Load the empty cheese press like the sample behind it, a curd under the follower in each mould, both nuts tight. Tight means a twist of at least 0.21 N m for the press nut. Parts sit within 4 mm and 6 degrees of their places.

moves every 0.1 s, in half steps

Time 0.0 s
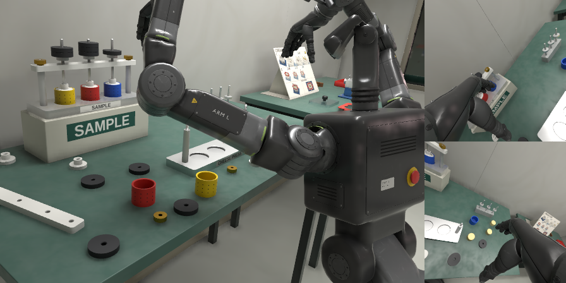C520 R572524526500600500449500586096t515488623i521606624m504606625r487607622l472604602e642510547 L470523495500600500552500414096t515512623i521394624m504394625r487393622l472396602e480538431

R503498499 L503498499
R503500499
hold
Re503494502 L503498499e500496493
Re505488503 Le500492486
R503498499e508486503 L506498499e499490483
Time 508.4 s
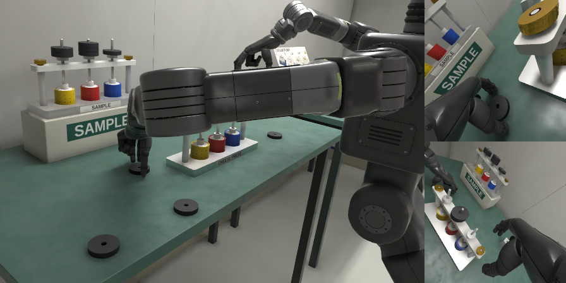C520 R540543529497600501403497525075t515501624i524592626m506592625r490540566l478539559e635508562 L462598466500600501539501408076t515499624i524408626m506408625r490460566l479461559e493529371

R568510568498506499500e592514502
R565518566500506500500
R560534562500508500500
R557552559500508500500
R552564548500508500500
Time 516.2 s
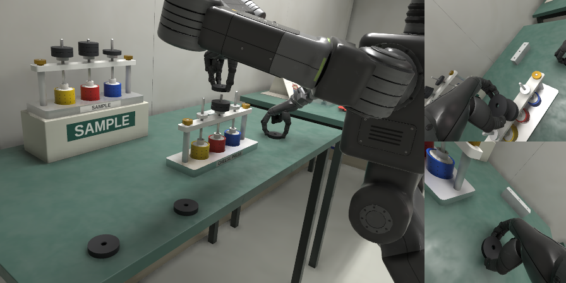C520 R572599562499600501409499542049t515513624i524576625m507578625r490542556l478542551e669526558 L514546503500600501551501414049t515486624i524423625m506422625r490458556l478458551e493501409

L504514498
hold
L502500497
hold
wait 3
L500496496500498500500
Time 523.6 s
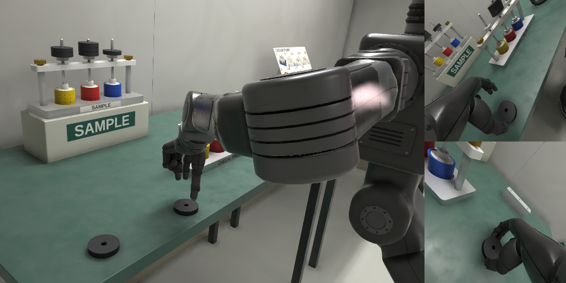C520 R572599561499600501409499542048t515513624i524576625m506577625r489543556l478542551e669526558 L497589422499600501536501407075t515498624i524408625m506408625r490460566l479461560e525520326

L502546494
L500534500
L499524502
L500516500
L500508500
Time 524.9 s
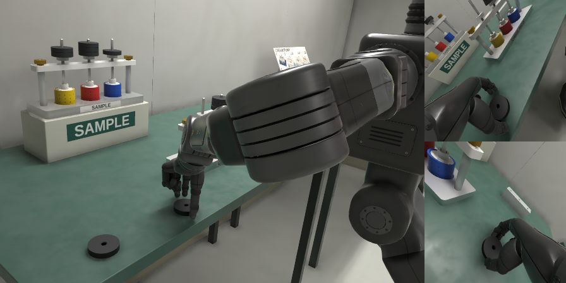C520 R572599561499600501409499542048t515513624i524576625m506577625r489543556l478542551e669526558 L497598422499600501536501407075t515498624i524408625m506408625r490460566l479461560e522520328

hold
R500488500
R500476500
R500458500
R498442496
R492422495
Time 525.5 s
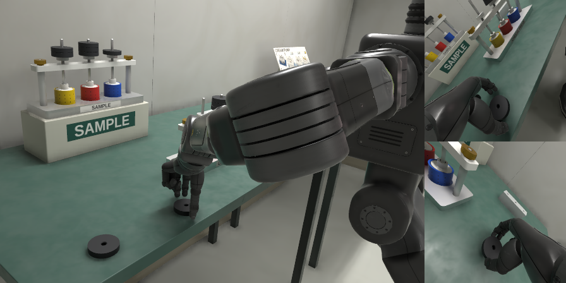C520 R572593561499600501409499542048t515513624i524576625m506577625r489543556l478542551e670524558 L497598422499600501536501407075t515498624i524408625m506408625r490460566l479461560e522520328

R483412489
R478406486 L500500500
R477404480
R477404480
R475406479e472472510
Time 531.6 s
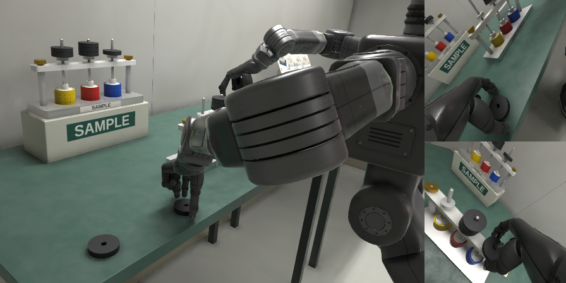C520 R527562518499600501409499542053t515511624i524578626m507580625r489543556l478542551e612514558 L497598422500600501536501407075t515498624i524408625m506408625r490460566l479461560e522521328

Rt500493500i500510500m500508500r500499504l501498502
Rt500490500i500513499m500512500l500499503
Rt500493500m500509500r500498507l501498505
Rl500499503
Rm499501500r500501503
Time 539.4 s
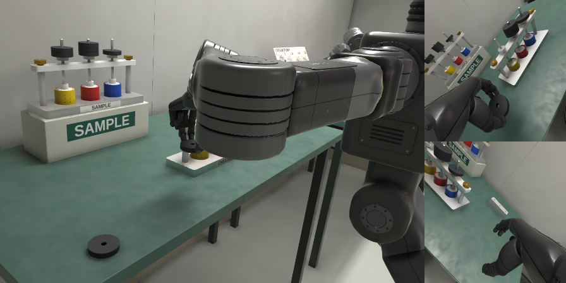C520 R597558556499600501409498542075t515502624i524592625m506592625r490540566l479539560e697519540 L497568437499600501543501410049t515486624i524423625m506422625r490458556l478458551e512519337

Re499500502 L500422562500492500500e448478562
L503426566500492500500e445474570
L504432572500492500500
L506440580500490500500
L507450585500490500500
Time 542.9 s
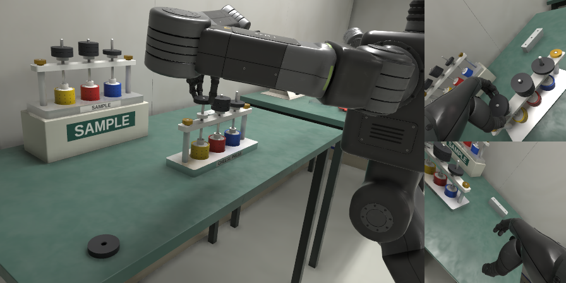C520 R597558557499600501409498542075t515502624i524592625m506592625r490540566l479539560e697519540 L502552487500600501559501419048t515486624i524423625m506422625r490457556l478458550e490510391

L499508497
L499510497
L499510497
L499510497
L499508497
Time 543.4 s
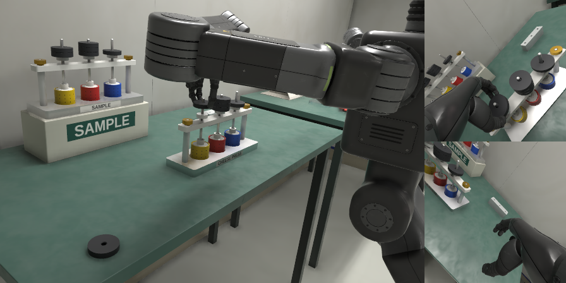C520 R597558557499600501409498542075t515502624i524592625m506592625r490540566l479539560e697519540 L501556487500600501559501419048t515486624i524423625m506422625r490457556l478458550e490511391

L501508498
L500510500
L500510500
L499510497e500500500
L499510497e500500500
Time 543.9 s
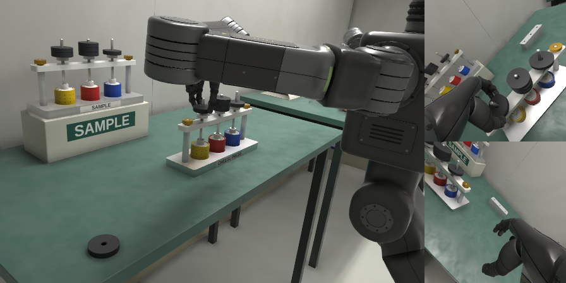C520 R597558557499600501409498542075t515502624i524592625m506592625r490540566l479539560e697519540 L502559487500600501559501419048t515486624i524423625m506422625r490457556l478458550e490513391

L499510497e500502500
L499508497
L499508497
L499506497
hold
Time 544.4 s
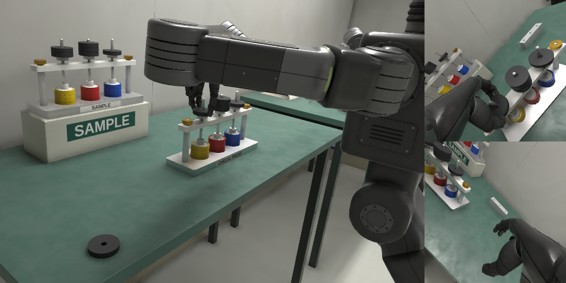C520 R597558556499600501409498542075t515502624i524592625m506592625r490540566l479539560e697519540 L502561487500600501559501419048t515486624i524423625m506422625r490457556l478458550e490513391

L498498499
hold
L498498499
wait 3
Lt501486498i499507499m501507498
Lt500497500i500502500m500502500
Lt500501500i500499500m500499500
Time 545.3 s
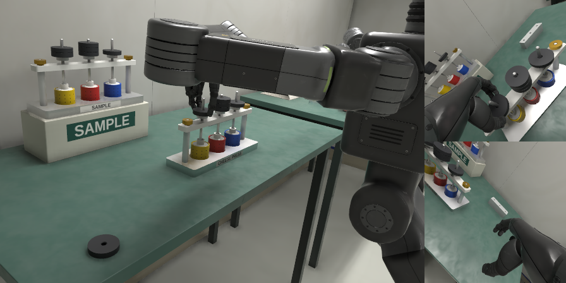C520 R597558557499600501409498542075t515502624i524592625m506592625r490540566l479539560e697519540 L502561487500600501559501419049t515486624i524423625m506422625r490457556l478458550e490513391

L499500497t500501500i500498500m500498500
Lt500501500i500498500m500498500
Lt500502500i500498500m500498500
Lt500506500i500494500m500493500r500501502l500501501
Lt500510500i500488500m500488500r500502506l500502505
Lr500501504l500501504
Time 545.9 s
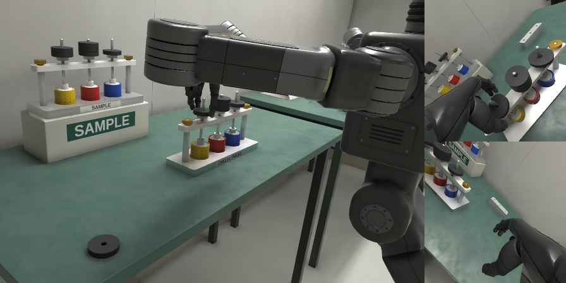C520 R597558557499600501409498542075t515502624i524592625m506592625r490540566l479539560e697519540 L502561487500600501559501419069t515496625i524412625m506411626r490459559l478460553e490514391

L498498499r500503504l501502504
Lr500501505l501501504
Li499500500l501501504
Lr500499503
Lr500500502
Lr500500501l500500501
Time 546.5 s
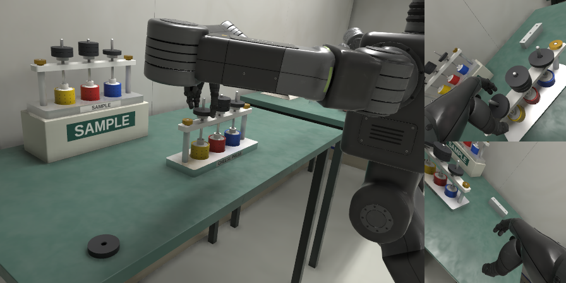C520 R597558557499600501409498542075t515502624i524592625m506592625r490540566l479539560e697519540 L502561487500600501559501419076t515499624i523408625m506408626r490460565l479461559e490513391

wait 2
L499490497
L498478499
L498462499
L496446495
L492434483
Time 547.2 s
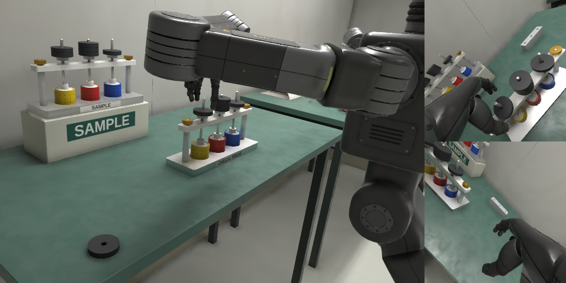C520 R597558557499600501409498542075t515502624i524592625m506592625r490540566l479539560e697519540 L501554486500600501559501419076t515499624i523408625m506408626r490460566l479461559e490510391

L483430468
L473446442500498500500
L465470422e513490418
L462492411e518504407
L462506411
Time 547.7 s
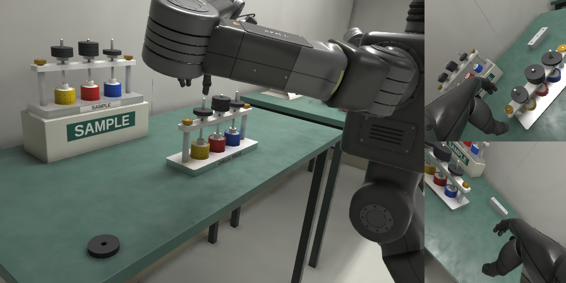C520 R597558556499600501409498542075t515502624i524592625m506592625r490540566l479539560e697519540 L495543471499600501559501420076t515499624i523408625m506408626r490460566l479461559e493507374

L463514414500498500500
L461514413
L461514413
L460512410498498499500
L459510409
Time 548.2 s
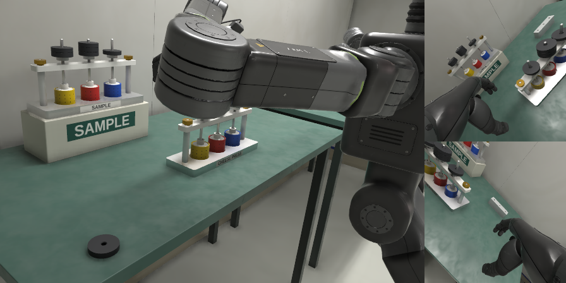C520 R597558556499600501409498542075t515502624i524592625m506592625r490540566l479539560e697519540 L486546451499600501560502420076t515499624i523408625m506408626r490460566l479461559e502513350

L457512408
L458518411
L461522413
L466530416500498500500
L468538420
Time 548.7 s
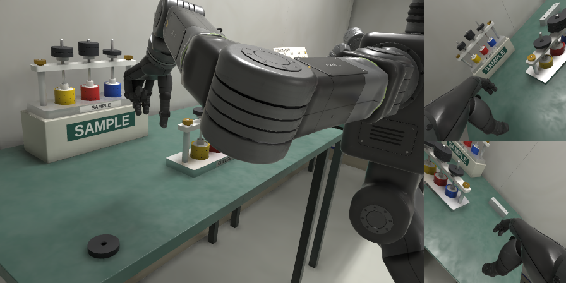C520 R597558556498600501409498542075t515502624i524592625m506592625r490540566l479539560e697519540 L475552424500600501561501421076t515499624i523408625m506408626r490460566l479461559e517518332

L472546422
L473550423498498499500
L477552425e549508465
L477556428500498500500e546510470
L477558428
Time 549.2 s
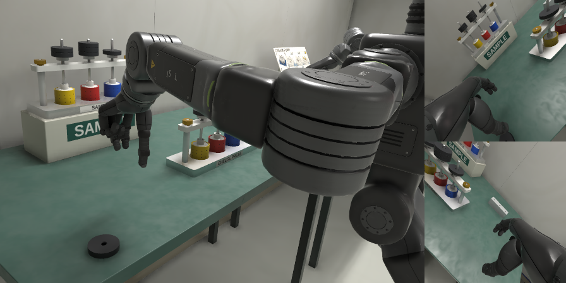C520 R597558556499600501409498542075t515502624i524592625m506592625r490540566l479539560e697520540 L469564406500600501562501421076t515499624i523408625m506408626r490460566l479461559e530520323

L476558427
L476562430
L479568434499498502500
L482568448
L487566458
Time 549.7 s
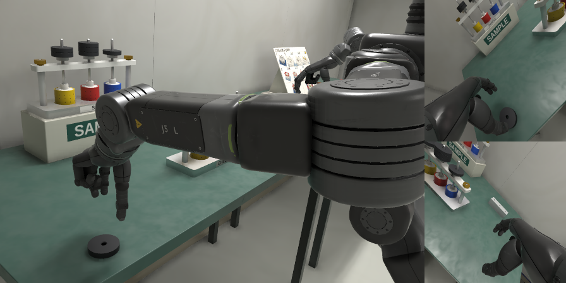C520 R597557556499600501409498542075t515502624i524592625m506592625r490540566l479539560e697520540 L463582386499600501563501422076t515499624i523408625m506408626r490460566l479461559e537519319

L491560473e497506501
L495556485e493508503
L496546495
L498538499
L499526502
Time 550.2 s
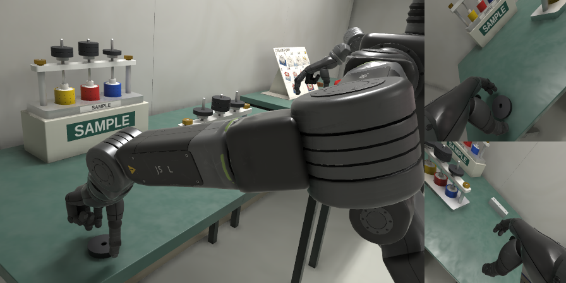C520 R597558556499600501409498542075t515502624i524592625m506592625r490540566l479539560e697520540 L462596382499600501563501422076t515499624i523408625m506408626r490460566l479461559e535520320

L501516503
hold
hold
hold
hold
L498498503
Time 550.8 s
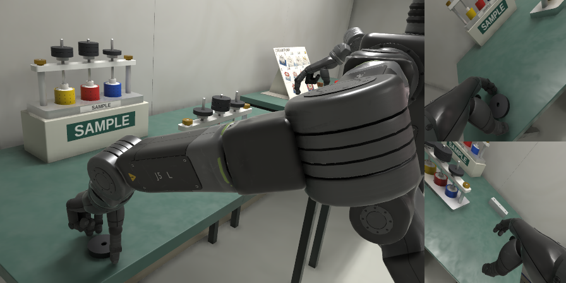C520 R597558556499600501409498542075t515502624i524592625m506592625r490540566l479539560e697520540 L462598382499600501563501422076t515499624i523408625m506408626r490460566l479461559e534520320

L498498506
L498500506
L500500504
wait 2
L502502501t500495500i500506500m501505500
L503504499
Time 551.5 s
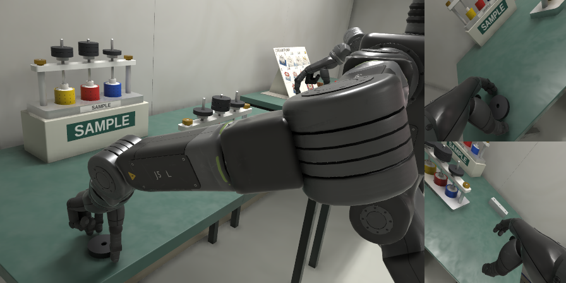C520 R597558556499600501409498542075t515502624i524592625m506592625r490540566l479539560e697520540 L462598383499600501563501422076t515499624i523409625m506408626r490460566l479461559e534520321

L503504499t500495500i500505500m500505500
Lt500496500i500505500m500505500
Lt500496500i500505500m500505500
Lt500496500i500505500m500505500
Lt500496500i500505500m500505500
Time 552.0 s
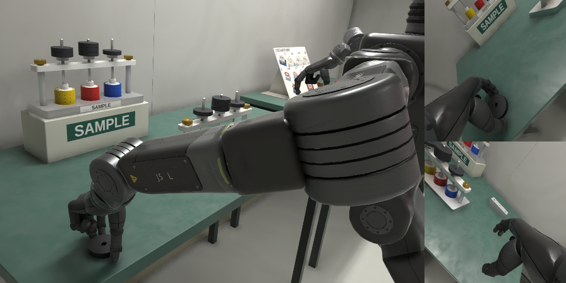C520 R597558556499600501409498542075t515502624i524592625m506592625r490540566l479539560e697520540 L462599382499600501563501422058t515491624i523419625m506417626r490460566l479461559e534520321

Lt500496500i500505500m500505500
Lt500496500i500505500m500505500
Lt500496500i500505500m500502500
Li500501500m500502499
Lt501488499i500504499m500505498r500500498l500499498
Lt501480497i499508498m500509497r500500497l501500497
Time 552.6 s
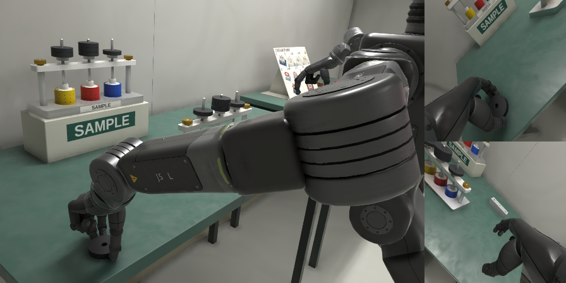C520 R597557556499600501409498542075t515502624i524592625m506592625r490540566l479539560e697520540 L462599382499600501563501422050t515487624i524423625m506422625r490460565l479461558e534520321

Lt501479497i499509499m500510498r500500497l501500497
Lt501479497i499511499m499511498r500500497l501500497
Lr500500497
Lr500500497l500500498
Lr500500497l500500498
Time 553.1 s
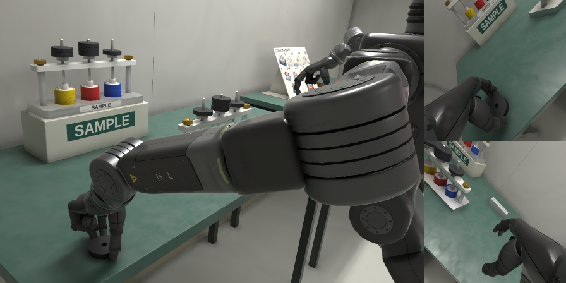C520 R597558556499600501409498542075t515502624i524592625m506592625r490540566l479539560e697520540 L462599382499600501563501422048t515486625i524424625m506422625r490460560l479461554e534520321

hold
Lr500499497l500499498
L499498502
L499490502
L498478503
L500460507r500499499l500499499
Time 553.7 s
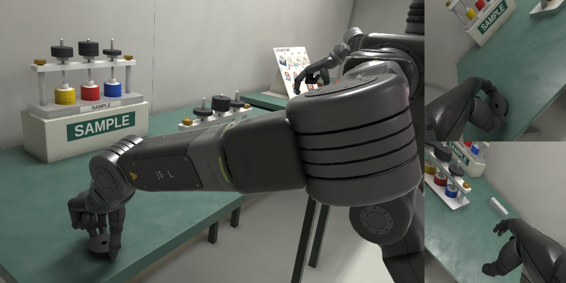C520 R597558556499600501409498542075t515502624i524592625m506592625r490540566l479539560e697520540 L462597382499600501563501422049t515487625i524424625m506422625r490459557l479460552e535520320

L505448515
L510436533
L515430550r499498499l500499500
L518432564
L521436571
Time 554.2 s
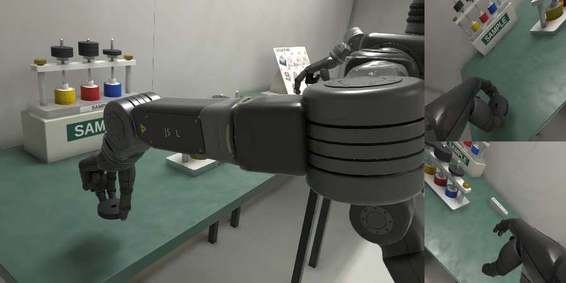C520 R597557556499600501409498542075t515502624i524592625m506592625r490540566l479539560e697520540 L465582391499600501563501422048t515487625i524424626m506422625r490457556l478458551e536519320

L523436575501502498500
L523438575
L523438575
L522438573
L522440573500502500500
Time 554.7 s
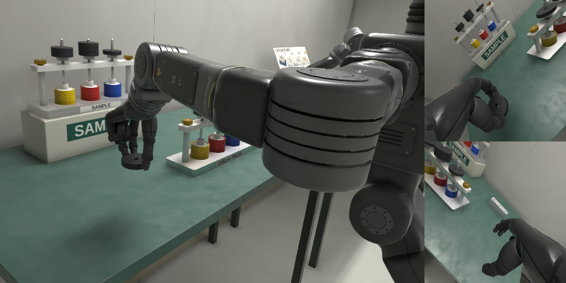C520 R597558556499600501409498542075t515502624i524592625m506592625r490540566l479539560e697520540 L472566410499600501562502422048t515487625i524424626m506423625r490457556l478458551e527519324

L523442572
L523440575
L527440577
L530448579500502500500e442484553
L531456582
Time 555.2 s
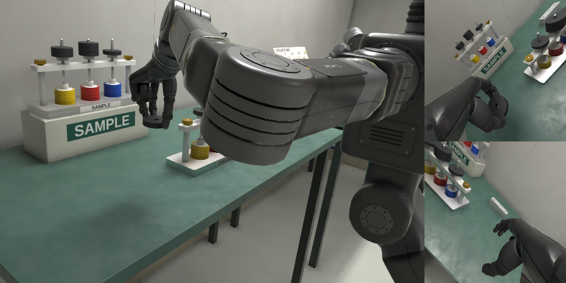C520 R597557556499600501409498542075t515502624i524592625m506592625r490540566l479539560e697519540 L479551430499600501561501421048t515487625i524424626m506423625r490457556l478458551e514517335

L531466584500502500500
L532478587
L532482590t500479496m501510498
L532486590500502500500
L536488585
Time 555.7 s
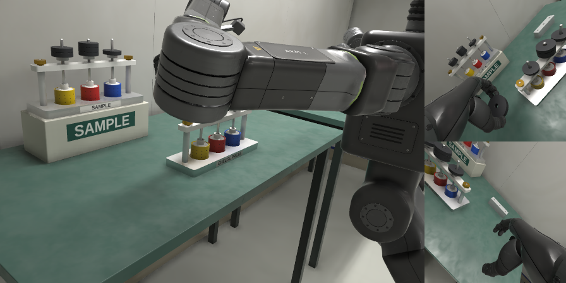C520 R597558556499600501409498542075t515502624i524592625m506592625r490540566l479539560e697519540 L487545453499600501560501420048t515486624i524424626m507422626r490457556l478458551e499514356

Re500502500 L539490583e468458582
L537490586e473452585
L531488584
L532494580500502500500
L529494573
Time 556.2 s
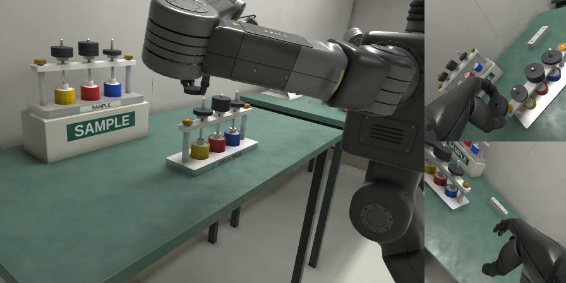C520 R597558556499600501409498542075t515502624i524592625m506592625r490540566l479539560e697519540 L497543475499600501559501420048t514486624i524424626m507422626r490457556l478458551e492507379

L525502561t502479497
L521506549
L516514534
L509520520e499502521
L503518507
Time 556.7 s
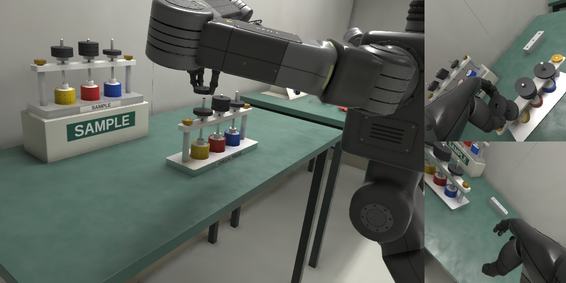C520 R597558557499600501409498542075t515502624i524592625m506592625r490540566l479539560e697519540 L502546487499600501559501419048t514486624i524424626m507422626r490457556l478458551e490506392

L500512500
L499506497
Lt503479496
hold
hold
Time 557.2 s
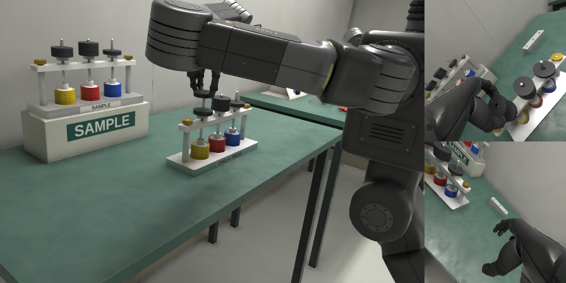C520 R597558557499600501409498542075t515502624i524592625m506592625r490540566l479539560e697519540 L502548488499600501559501419048t516486624i524424626m507422626r490457556l478458551e490507393

hold
L499498497
L499498494
L500498493
hold
hold
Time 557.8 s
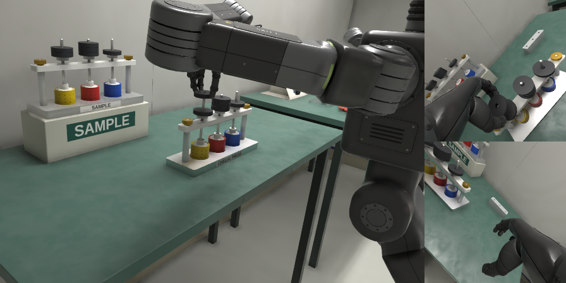C520 R597558557499600501409498542075t515502624i524592625m506592625r490540566l479539560e697519540 L502549487499600501559501419048t516486624i524424626m507422626r490457556l478458551e490507392

hold
L500498500
L500502500
L500504500501500503500
L500506500
L500508500
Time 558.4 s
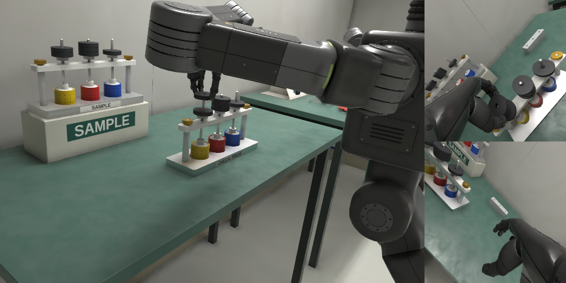C520 R597558557499600501409498542075t515502624i524592625m506592625r490540566l479539560e697519540 L502550487498600501559502419048t516486624i524424626m507422626r490457556l478458551e490508392

L500508500
L499508497
L499508497
L499508497
L499508497
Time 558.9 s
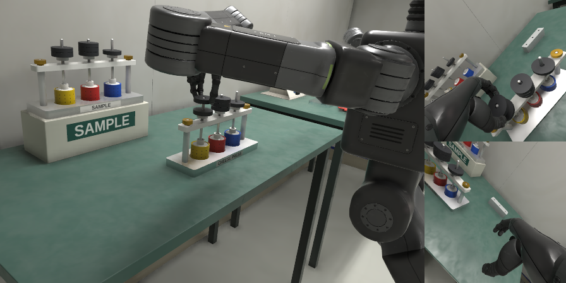C520 R597558557499600501409498542075t515502624i524592625m506592625r490540566l479539560e697519540 L502553487498600501559502419048t516486624i524424626m507422626r490457556l478458551e490509392

L499508497
L499508497
L499508497
L499508497
L498508499
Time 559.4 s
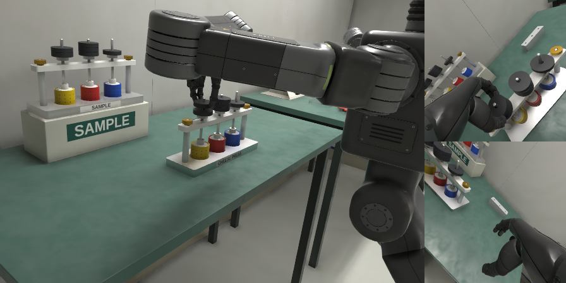C520 R597558557499600501409498542075t515502624i524592625m506592625r490540566l479539560e697519540 L502556487498600501559502419048t516486624i524424626m507422626r490457556l478458551e490511392

L498510499
L498510499
L499510497
L499506497
hold
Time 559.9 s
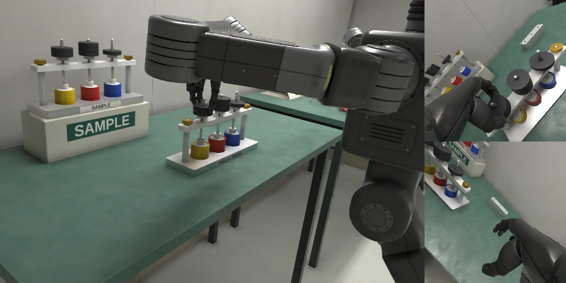C520 R597558557499600501409498542075t515502624i524592625m506592625r490540566l479539560e697519540 L502558487498600501559502419048t516486624i524424626m507422626r490457556l478458551e490512392

hold
L499500497t500488499i499506499m500506499
Lt500499500i500501500m500501500
Lt500501500i500499500m500499500
Lt500501500i500498500m500498500
Lt500501500i500498500m500498500
L498500499t500502500i500497500m500497500
Lt500507500i500492500m500493500r500501502l500501501
Lt500511500i500487500m500489500r500502506l501502505
